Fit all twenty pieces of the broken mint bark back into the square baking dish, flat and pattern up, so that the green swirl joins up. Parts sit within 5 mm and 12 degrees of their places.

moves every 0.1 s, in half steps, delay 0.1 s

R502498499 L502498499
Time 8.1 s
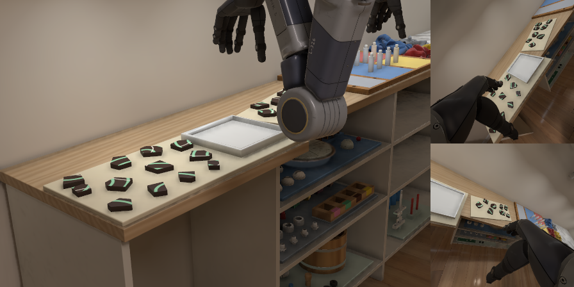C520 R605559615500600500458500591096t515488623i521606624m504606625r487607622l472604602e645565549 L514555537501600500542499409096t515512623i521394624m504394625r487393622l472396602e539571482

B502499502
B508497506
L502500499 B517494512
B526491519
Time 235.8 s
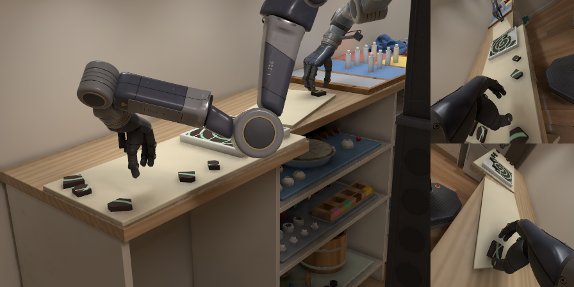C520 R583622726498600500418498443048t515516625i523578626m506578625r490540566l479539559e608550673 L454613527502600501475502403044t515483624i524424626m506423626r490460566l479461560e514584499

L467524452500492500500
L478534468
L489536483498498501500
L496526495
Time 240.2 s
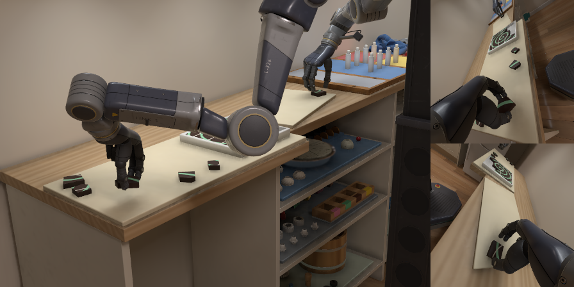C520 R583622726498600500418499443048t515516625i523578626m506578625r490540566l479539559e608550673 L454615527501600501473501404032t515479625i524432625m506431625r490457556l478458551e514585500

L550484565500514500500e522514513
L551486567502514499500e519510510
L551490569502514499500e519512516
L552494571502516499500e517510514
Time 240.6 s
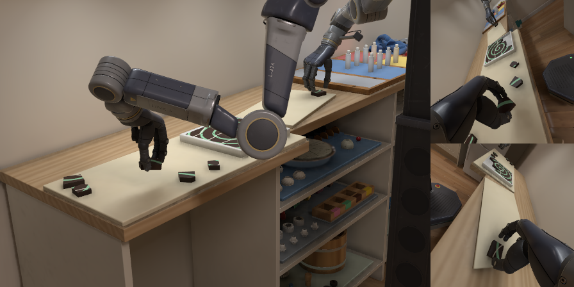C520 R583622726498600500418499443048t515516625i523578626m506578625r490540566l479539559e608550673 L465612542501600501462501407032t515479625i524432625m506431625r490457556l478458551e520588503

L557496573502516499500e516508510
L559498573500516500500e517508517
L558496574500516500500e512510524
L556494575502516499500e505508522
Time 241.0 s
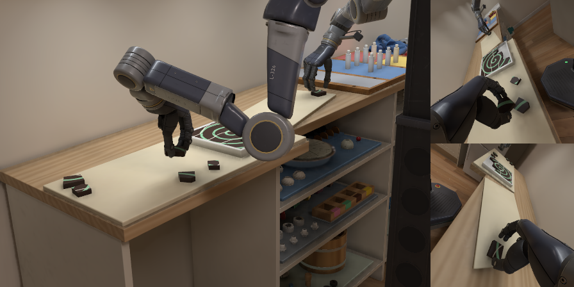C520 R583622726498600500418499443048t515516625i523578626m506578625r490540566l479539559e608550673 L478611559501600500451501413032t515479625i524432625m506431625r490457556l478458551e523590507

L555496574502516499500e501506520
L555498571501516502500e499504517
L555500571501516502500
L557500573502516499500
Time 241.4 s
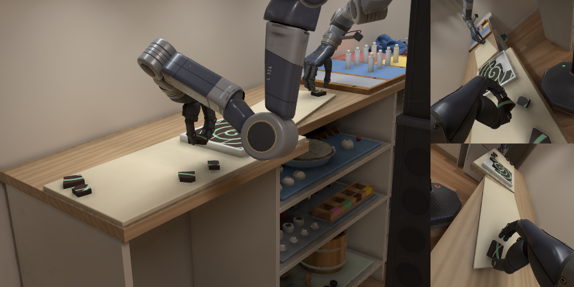C520 R583622726498600500418499443048t515516625i523578626m506578625r490540566l479539559e608550672 L490611576501600500441501420032t515479625i524432625m506431625r490457556l478458551e523591511

L557500573502516499500
L554500570502516499500
L554500570503514500500
L554500570503514500500
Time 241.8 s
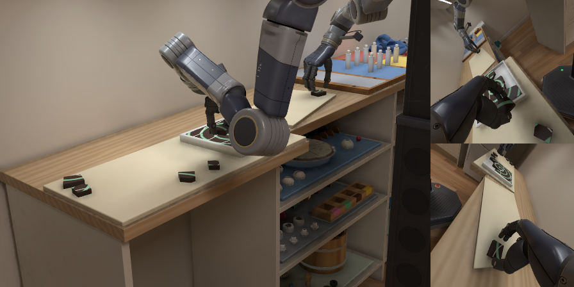C520 R583622726498600500418499443048t515516625i523578626m506578625r490540566l479539559e608551672 L502611592502600500431501427032t515479625i524432625m506431625r490457556l478458551e517590515

L553500568501516502500
L553502568500516500500
L553504568502514499500
L549506566503512500500
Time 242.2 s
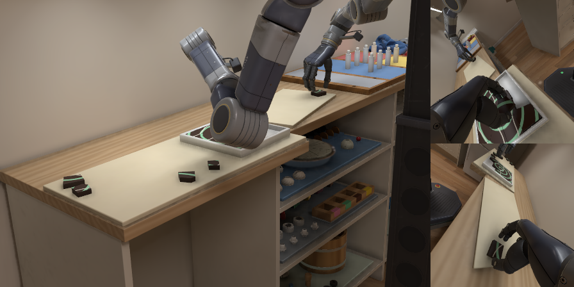C520 R583622726498600500418499443048t515516625i523578626m506578625r490540566l479539559e608551672 L514612608501600499423501436032t515479625i524432625m506431625r490457556l478458551e507587524

L546510560503512500500
L541516554502512499500
L530526538503508500500
L518532521503504500500
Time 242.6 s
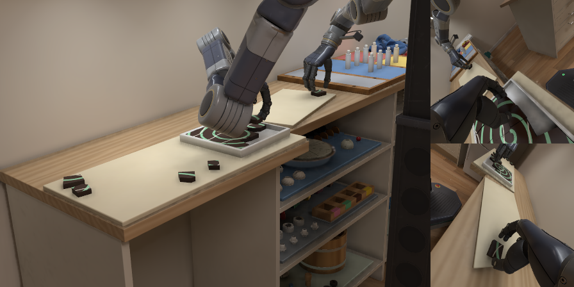C520 R583622727498600500418498443048t515516625i523578626m506578625r490540566l479539559e608551672 L523616620501600499418501443032t515478625i524432625m506431625r490457556l478458551e502584534

L508526509
L501516502
hold
hold
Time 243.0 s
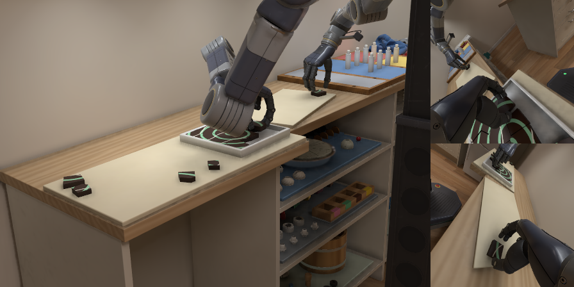C520 R583622726498600500418498443048t515516625i523578626m506578625r490540566l479539559e608551672 L525620621501600500417501444032t515478625i524432625m506431625r490457556l478458551e503584534

hold
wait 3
L500500497
L500502497500502500500
L500504497
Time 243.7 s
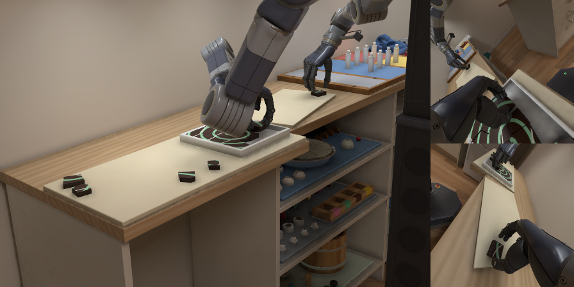C520 R583622726498600500418498443048t515516625i523578626m506578625r490540566l479539559e608551672 L525620621501600500417501444032t515478625i524432625m506431625r490457556l478458551e503584534

L500504497t500490498
L500504497
L499504496
hold
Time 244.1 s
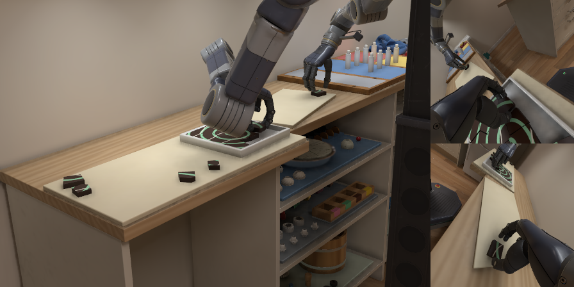C520 R583622726498600500418498443048t515516625i523578626m506578625r490540566l479539559e608551672 L524621621501600500417501444032t514478624i524432625m506430625r490457556l478458551e503585534

L497502497
hold
L496502498
hold
L497500500
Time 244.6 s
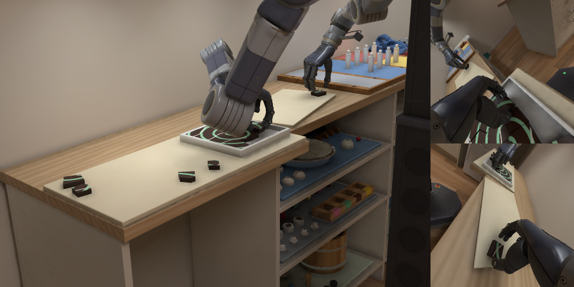C520 R583622726498600500418498443048t515516625i523578626m506578625r490540566l479539559e608551672 L524621621501600500417501444032t515478624i524432625m506430625r490457556l478458551e503584534

hold
hold
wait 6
L502500499502498499500
L503498497
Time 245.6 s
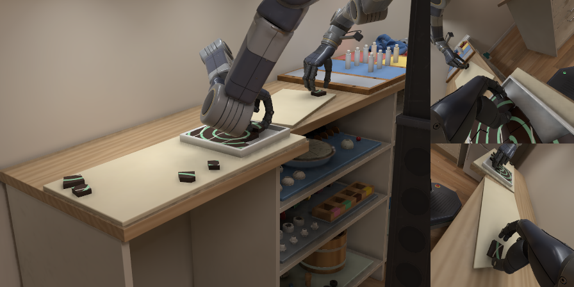C520 R583622726498600500418498443048t515516625i523578626m506578625r490540566l479539559e608551672 L524621622501600500417501444032t515478624i524432625m506430625r490457556l478458551e503585534

hold
hold
L502500496t501493499i500504500m500503500
Lt500498500i500501500m500501500
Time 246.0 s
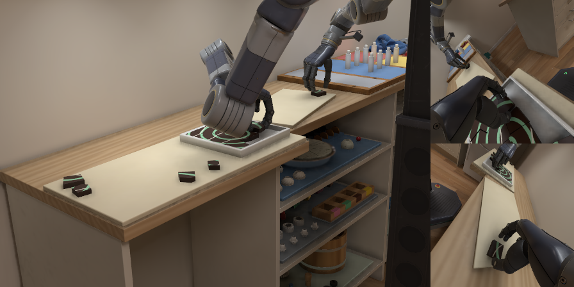C520 R583622726498600500418498443048t515516625i523578626m506578625r490540566l479539559e608551672 L524621622502600501418502443032t514478624i524432626m506430626r490457556l478458551e504585534

Lt500501500i500499500m500499500
Lt500502500i500498499m500498499
Lt500503500i500497500m500497500
Lt500505500i500496500m500496500
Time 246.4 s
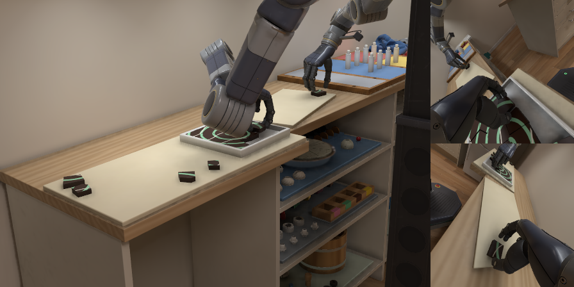C520 R583622726498600500418498443048t515516625i523578626m506578625r490540566l479539559e608551672 L524621622502600500418502443036t514480624i524430625m506428625r490457556l478458551e504585534

Lt501506500i500494500m500495500r500502504l500500503
Lt501506500r500501504l500501503
Lr500502507l501502506
hold
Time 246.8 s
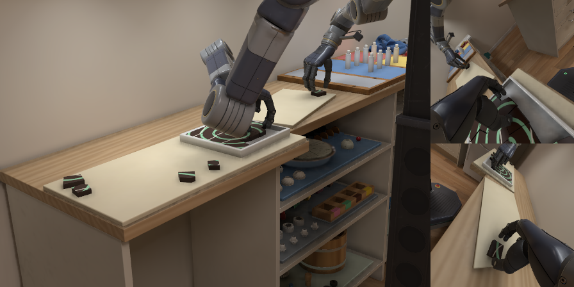C520 R583622726498600500418498443048t515516625i523578626m506578625r490540566l479539559e608551672 L524621622502600500418502443047t515485624i524424625m506423625r490459560l478460555e504585534

Lr500500504l500500503
Lr500500502l500500502
Lr500500502
Lt501500500
Lr500500501l500501501
Lt500499500r500500501
hold
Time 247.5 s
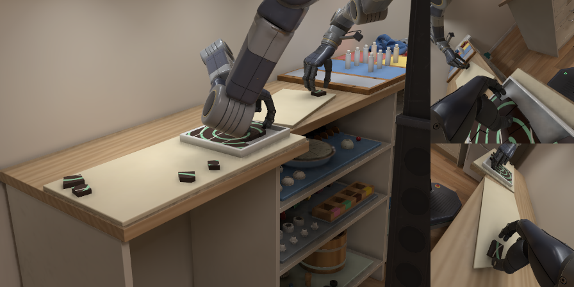C520 R583622726498600500418498443048t515516625i523578626m506578625r490540566l479539559e608551672 L524621622502600500418502443047t515486624i524424625m506423625r490460566l479461559e504585534

hold
L500496497t500498500
L500490497500498500500
L498480494500496500500t500498500
L495472491500492500500
L490472482500482500500
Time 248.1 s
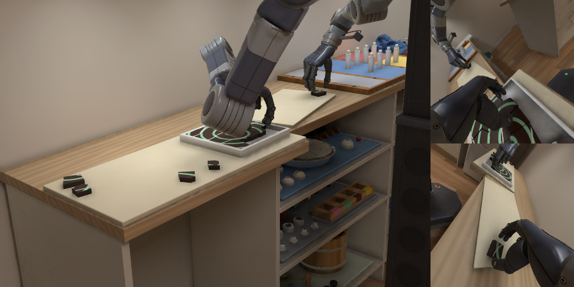C520 R583622726498600500418498443048t515516625i523578626m506578625r490540566l479539559e608551672 L524617621502600500420502441046t515484624i524424625m506423625r490460566l479461559e503585533

L484476472500472500500
L481482466500468500500
L481488466500468500500
L483492467500468500500
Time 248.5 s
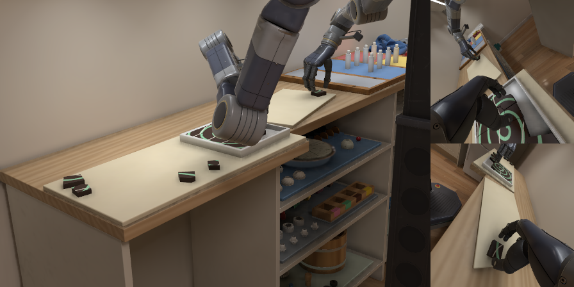C520 R583622726498600500418498443048t515516625i523578626m506578625r490540566l479539559e608551672 L520613615502600501435502424045t515484624i524424625m506423625r490460566l479461559e512589526

L481494469498468501500
L481494469498468501500
L480496467500466500500
L480496467500466500500
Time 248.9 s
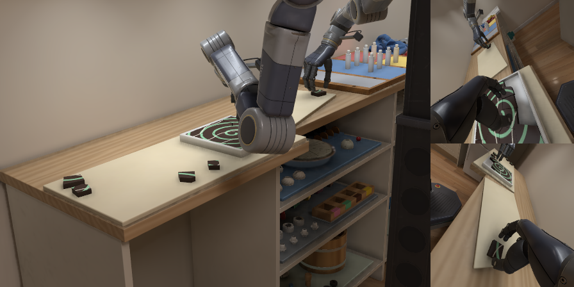C520 R583622726498600500418498443048t515516625i523578626m506578625r490540566l479539559e608551672 L515612608502600501457502410045t515484624i524424625m506423625r490460566l479461559e527593521

L481496469498468501500
L481498469498468501500
L481498469500468500500
L481496469500468500500
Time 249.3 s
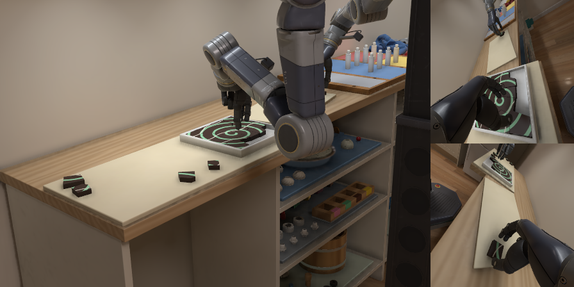C520 R583622726498600500418498443048t515516625i523578626m506578625r490540566l479539559e608550672 L511612602501600502481502402045t515484624i524424625m506423625r490460566l479461559e546594523

L481496469498468501500e575488523
L481498469498466501500e570486524
L481498469500466500500
L481498469500468500500
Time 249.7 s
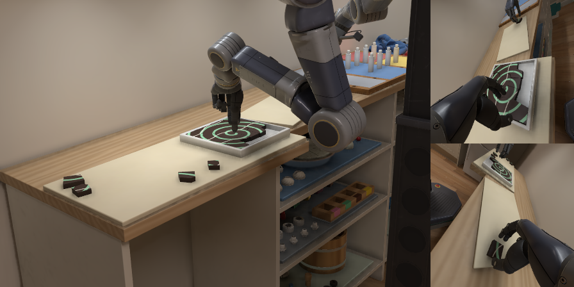C520 R583622726498600500418498443048t515516625i523578626m506578625r490540566l479539559e608550672 L507611596501600502507502400045t515484624i524424625m506423625r490460566l479461559e562591527

L481498469500468500500
L483498467500468500500
L483498467498468501500
L483498467498466501500
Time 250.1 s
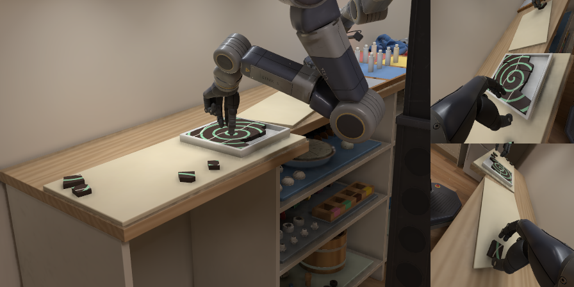C520 R583622726498600500418498443048t515516625i523578626m506578625r490540566l479539559e608550672 L503611589501600502531501405045t515484624i524424625m506423625r490460566l479461559e572587530

L483498470500470500500
L489498481500482500500e510494497
Le492506475
Le480512464
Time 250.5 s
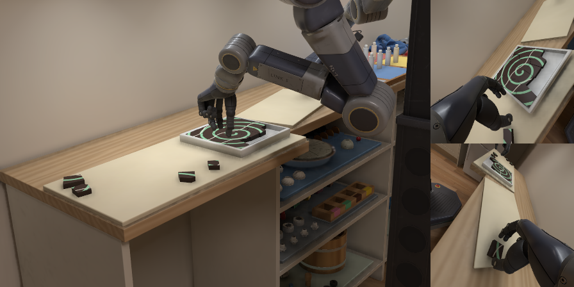C520 R583622726498600500418498443048t515516625i523578626m506578625r490540566l479539559e608550673 L500611586500600501545501411045t515484624i524424625m506423625r490460566l479461559e575585529

Le477514464
Le477512467
Le478510468
L499498496500498500500m500501500e481508472
